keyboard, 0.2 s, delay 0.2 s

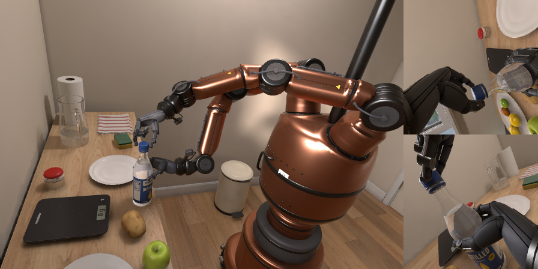R -126 527 678, -65 13 -75, -76 0 65, 57, tips 13 5 104, 18 75 105, 4 75 105, -10 75 102. L -129 415 683, -1 65 -76, 100 0 -1, 20, tips 12 -16 105, 13 -60 105, 5 -37 62, -8 -33 55. Camera 650, 6 46 88, 99 -13 0

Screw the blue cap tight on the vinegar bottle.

R> x15 L> w1 e4 x4 thumb 1 -4 -1 index 1 0 -1
